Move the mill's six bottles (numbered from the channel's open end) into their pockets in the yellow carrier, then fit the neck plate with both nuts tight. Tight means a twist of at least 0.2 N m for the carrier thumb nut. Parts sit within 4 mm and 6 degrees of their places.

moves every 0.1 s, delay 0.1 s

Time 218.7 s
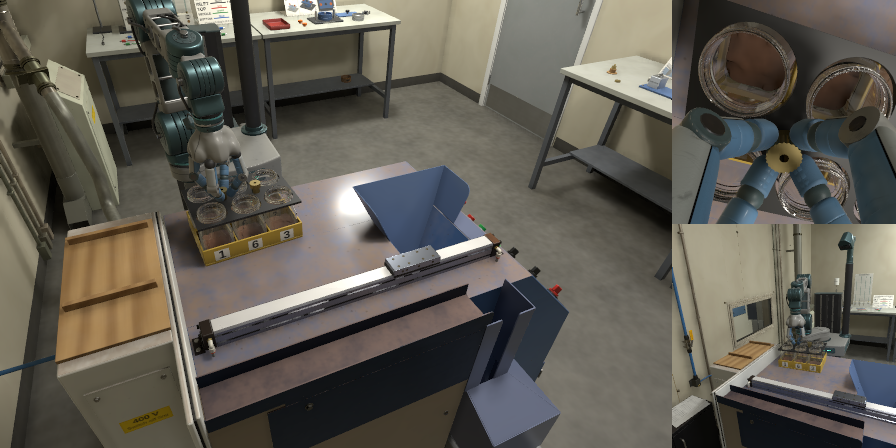C538 R435640459500600500599500488019t500481658i519500657m500519657r481500656e396562518

R500500500500558501500m501486493r510500496
R500499500500558500500m501486493
R500499500500558500500m501486493
R500500500500558500500m501486493
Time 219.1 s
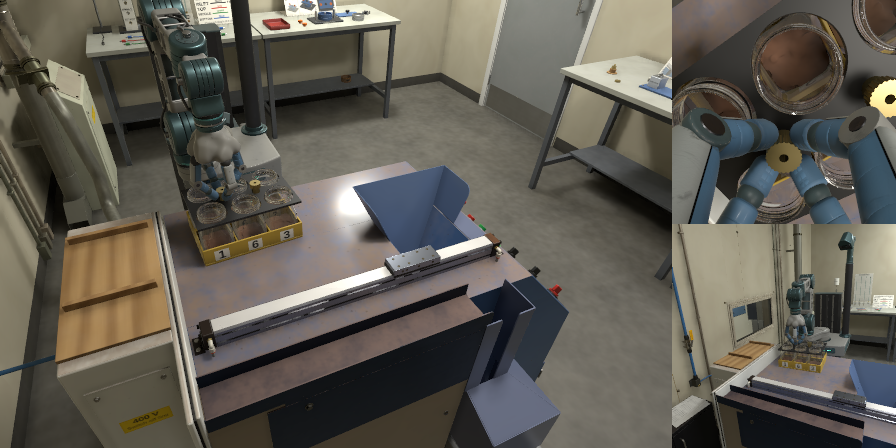C538 R435640459500600500556500417019t500481658i519500657m500519657r481500656e400562521

R501500500500558500500m501486493
R501499501500558500500m501486493
R501499501500558500500m501486493
R501500500500558500500m501486493r511500495
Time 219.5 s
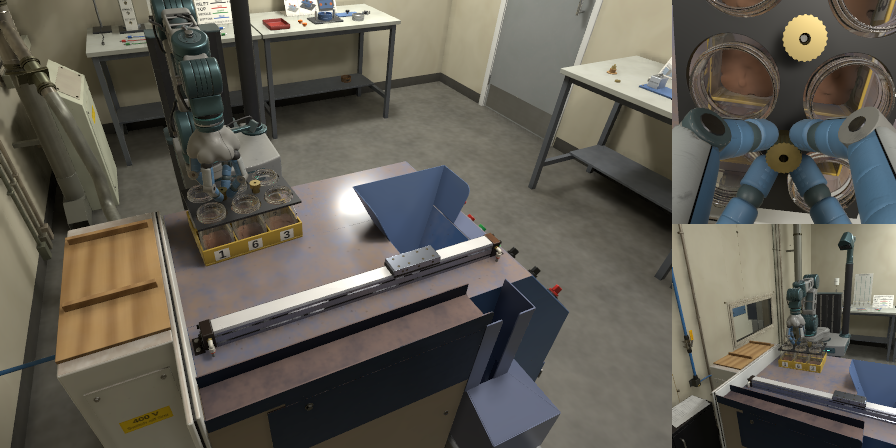C538 R435640459500600500474500403019t500481658i519500657m500519657r481500657e406563524

R501499500500558500500m501486493
R501499500500558501500m501486493
R501499500500558501500m501486493e514500504
R501499500500559500500m501486493
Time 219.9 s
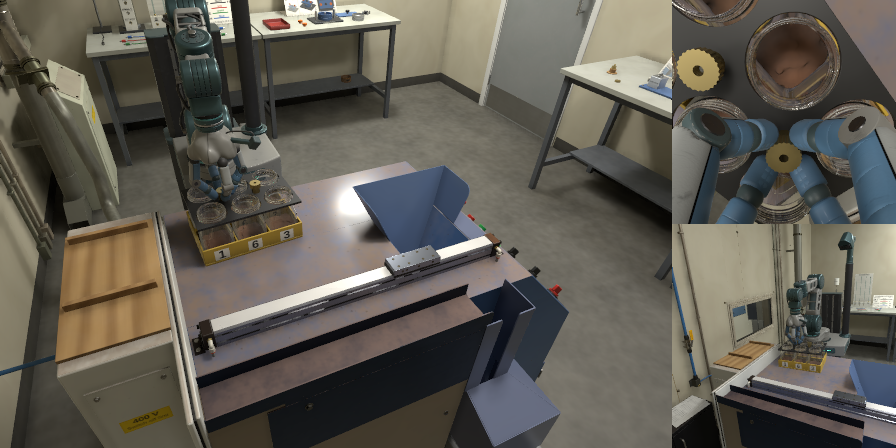C538 R435640459499600501406500467019t500481658i519500657m500519657r481500657e415563527

R501499500500558500500m502485493
R501499500499558500500m502485493
R501499500499558501500m502485493
R501499500500556501500t500507497i490500495m501489495r508500496
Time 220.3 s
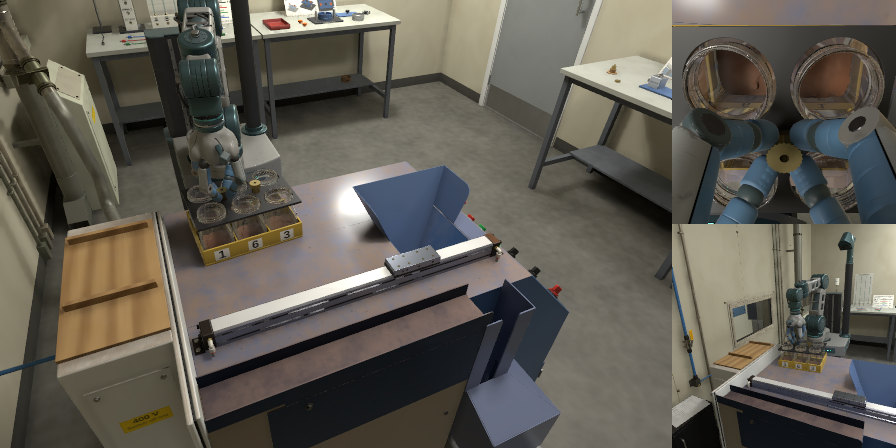C538 R435640459500600501409500540019t500481657i519500657m500519657r481500657e420563528

R501499500500544500500t500502499i497500498m500496498r503500499
R501499500499531500500t500499500i501500500m500501500r499500500
R501499500499525501500t500497500i503500500m500503500r496500500
R500499500500523501500t500496500i504500500m500504500r495500500
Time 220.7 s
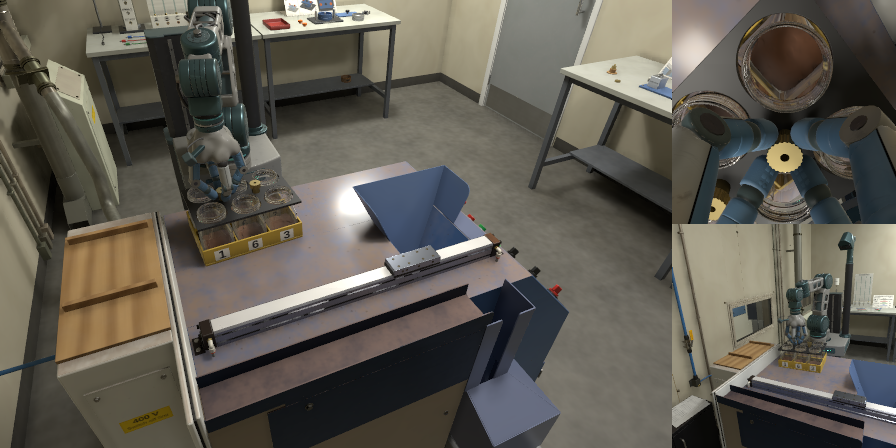C538 R435640459500600500457500590022t500480658i521500657m500521658r480500657e427562529

R500499500500521500500e511498500
R500500500500513500500t500497500r499500500
R500500500500505500500m500501500r499500500
Rm500501500
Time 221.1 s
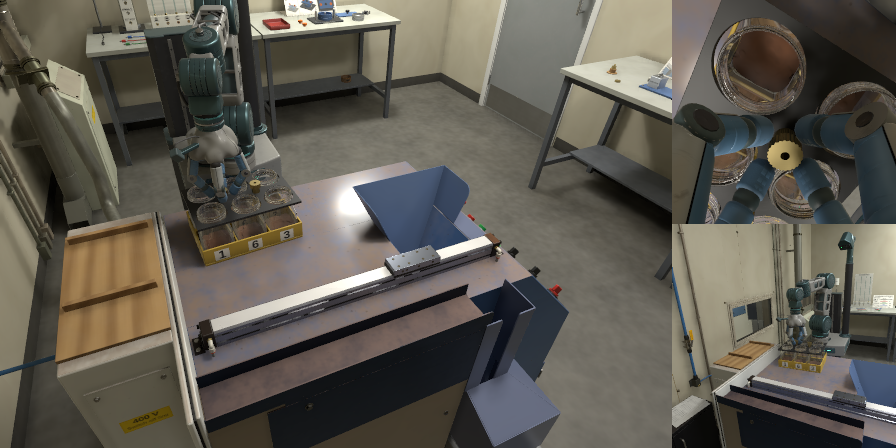C538 R435640459500600500480500598029t500476658i525500657m500524657r476500657e429562529

hold
Rr499500501
R501500500500486500500t500498500i502500500m500502500r498500501
R500500500500463500500
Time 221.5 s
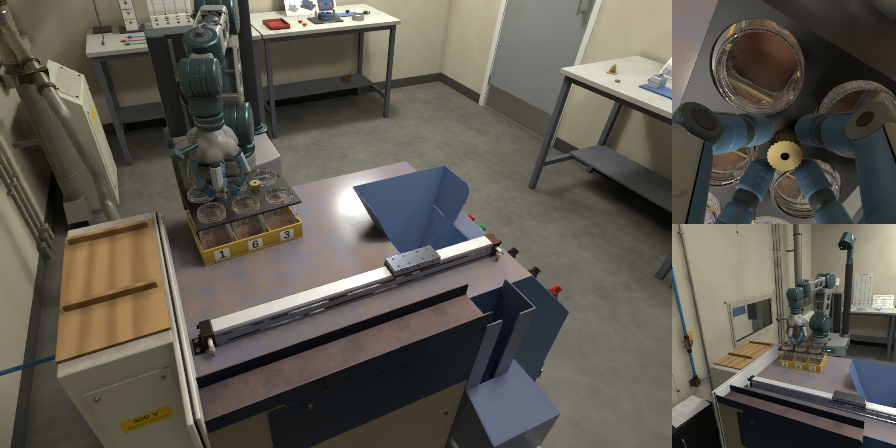C538 R435640459500600500481500598031t500475658i525500657m500525657r475500657e429562529

R499500500500446500500
R499500500500441500500r499500500
R500500500500440499500
R500500500500440499500
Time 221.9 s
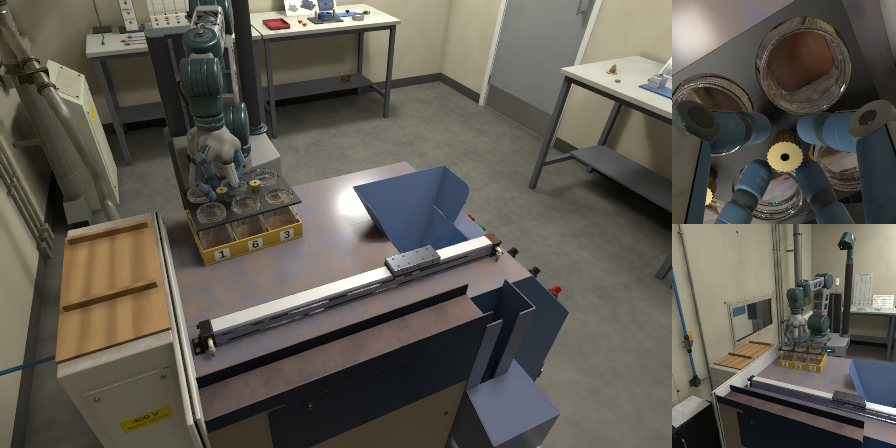C538 R435640459499600500423499564034t500473658i527500657m500526658r474500658e425562529

R500500500500440500500
R500500500500440500500r499500500
R500501500501440500500
R499501500501440500500
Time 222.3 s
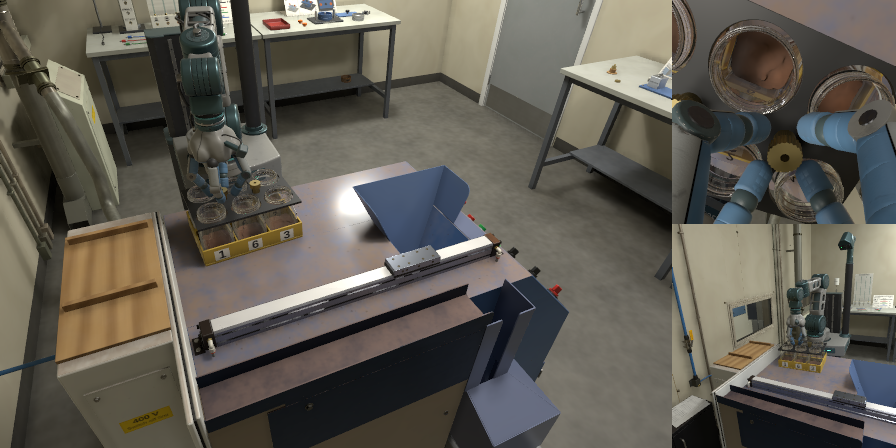C538 R435640459500600500402500481034t500473658i527500657m500526658r474500657e419563528

R500500500500440499500
R500499500500440499500
R500500500500440500500
R500501500501440500500
